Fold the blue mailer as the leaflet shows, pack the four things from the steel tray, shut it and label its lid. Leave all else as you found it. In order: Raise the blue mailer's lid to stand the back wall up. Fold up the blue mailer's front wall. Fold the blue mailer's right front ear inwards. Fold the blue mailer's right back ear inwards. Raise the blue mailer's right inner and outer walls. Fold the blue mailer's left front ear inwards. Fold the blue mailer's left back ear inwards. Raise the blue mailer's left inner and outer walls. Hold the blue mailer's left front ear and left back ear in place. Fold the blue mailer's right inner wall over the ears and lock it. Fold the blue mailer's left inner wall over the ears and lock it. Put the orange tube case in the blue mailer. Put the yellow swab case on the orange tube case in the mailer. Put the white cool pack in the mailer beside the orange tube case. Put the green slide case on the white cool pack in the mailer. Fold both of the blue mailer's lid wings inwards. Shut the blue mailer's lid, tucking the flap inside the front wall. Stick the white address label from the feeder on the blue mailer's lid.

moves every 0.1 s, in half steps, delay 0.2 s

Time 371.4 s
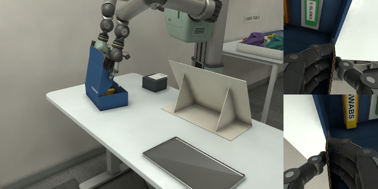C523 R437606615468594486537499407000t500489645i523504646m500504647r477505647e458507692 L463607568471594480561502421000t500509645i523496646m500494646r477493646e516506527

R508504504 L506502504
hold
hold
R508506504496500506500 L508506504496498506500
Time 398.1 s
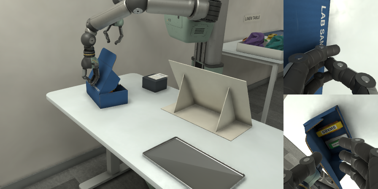C523 R461573627484598487598517511026t500477645i523521647m500521647r477521647e470482708 L435622585500600500413500452000t500499642i523504643m500489649r477502643e499516560

R503500442510468501500
R505504446510468501500
R505508452508472500500
R502514466504484500500
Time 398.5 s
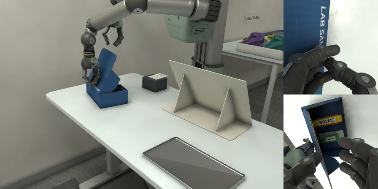C523 R461574614487599492592515536026t500477645i523521647m500521647r477521647e469479692 L435622584500600500413500452000t500499642i523504643m500489649r477502643e499516560

R501518484
R499522490
R499522490
R499522488
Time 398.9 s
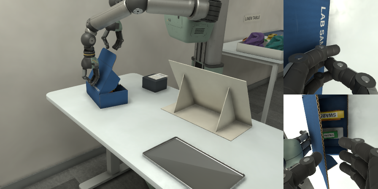C523 R462577607488599493588513546026t500477645i523521647m500521647r477521647e469480682 L435622584500600500413500452000t500499642i523504643m500489649r477502643e499516560

R501520488
R502512494
hold
hold
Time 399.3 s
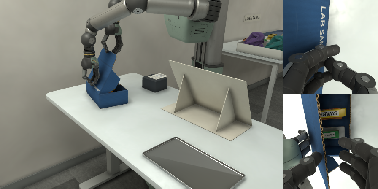C523 R461582605488599493588513546026t500477645i523521647m500521647r477521647e467483679 L435622584500600500413500452000t500499642i523504643m500489649r477502643e499516560

hold
hold
hold
hold
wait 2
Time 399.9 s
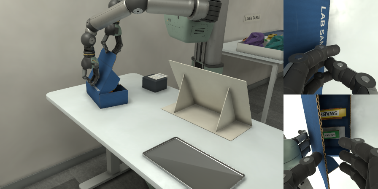C523 R461582605488599493588514546026t500477645i523521647m500521647r477521647e467484679 L435622584500600500413500452000t500499642i523504643m500489649r477502643e499516560

hold
R502498500
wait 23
R504498502 L502498500500502500500
R506500502 L504500500500504500500
R506500502 L504500502
R508500502 L504500502500502502500
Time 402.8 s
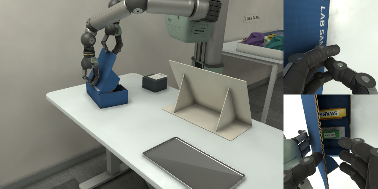C523 R461582605488599493588514546026t500477645i523521647m500521647r477521647e467483679 L435622584500600500412501452000t500499642i523504643m500489649r477502643e499516560

R512502503502500500500
R516504505e504498494 L502498504
R518506505 L502500506
R516506507502500498500 L504500508
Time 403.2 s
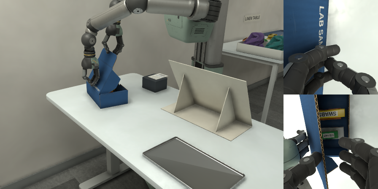C523 R463583606488599494588513546026t500477645i523521647m500521647r477521647e467484679 L435622585500600500411500454000t500499642i523504643m500489649r477502643e499516560

R517508509 L504500508
R519510511500500498500 L504500506
R521510511500500498500 L504498506
R521508511502500498500t500502499 L504498506
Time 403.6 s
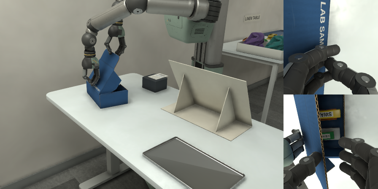C523 R466585607489599495588512546027t500477645i523521647m500521647r477521647e467483679 L435623586500600500411500454000t500499642i523504643m500489649r477502643e499516561

R521508511502500498500 L504498504
R519510509502500498500 L504500504
R517512509502500498500 L504500504
R519512509t500501500 L504498504
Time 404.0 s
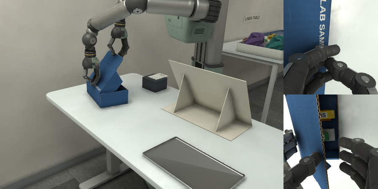C523 R470587610491599495588510546026t500477645i523521647m500521647r477521647e466485680 L436623587500600500411500454000t500499642i523504643m500489649r477502643e499516561

R519512509500500498500 L504498504
R516512507500500496500 L504500506
R516512507 L502500508
R516512505502500498500 L502498506
